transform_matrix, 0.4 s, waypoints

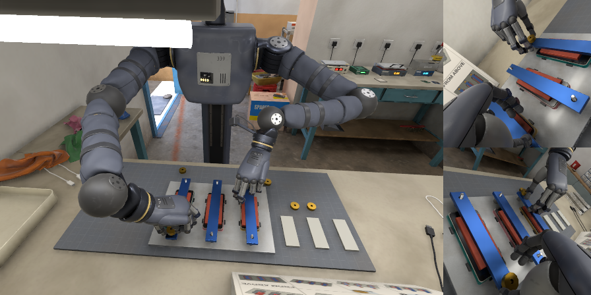R 607 -57 64, -1 3 -100, -50 87 3, 44, tips 19 15 125, 24 75 126, 6 74 125, -10 40 66, -21 39 60. L 482 116 65, 3 -2 -100, -90 43 -4, 35, tips 17 -25 124, 23 -74 125, 6 -74 125, -10 -40 66, -22 -39 59. Base. Camera 899 58 533, -80 -2 -60, -4 100 2
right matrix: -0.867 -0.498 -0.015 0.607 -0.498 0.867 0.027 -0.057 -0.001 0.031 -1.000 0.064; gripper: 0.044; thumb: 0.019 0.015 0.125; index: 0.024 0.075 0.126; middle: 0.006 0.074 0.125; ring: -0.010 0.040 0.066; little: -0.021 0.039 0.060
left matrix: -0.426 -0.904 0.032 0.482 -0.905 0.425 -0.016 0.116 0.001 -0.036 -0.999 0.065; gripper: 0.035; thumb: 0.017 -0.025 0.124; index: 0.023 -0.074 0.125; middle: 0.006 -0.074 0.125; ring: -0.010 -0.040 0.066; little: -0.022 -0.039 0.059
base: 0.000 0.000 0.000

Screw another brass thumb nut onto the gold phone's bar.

right matrix: -0.867 -0.498 -0.015 0.603 -0.498 0.867 0.029 -0.055 -0.002 0.032 -0.999 0.064; gripper: 0.028; thumb: 0.016 0.023 0.123; middle: 0.006 0.075 0.125; ring: -0.010 0.041 0.066
left matrix: -0.410 -0.912 0.033 0.478 -0.912 0.409 -0.015 0.115 0.000 -0.036 -0.999 0.064; gripper: 0.044; thumb: 0.018 -0.015 0.125; ring: -0.010 -0.040 0.065; little: -0.021 -0.039 0.059
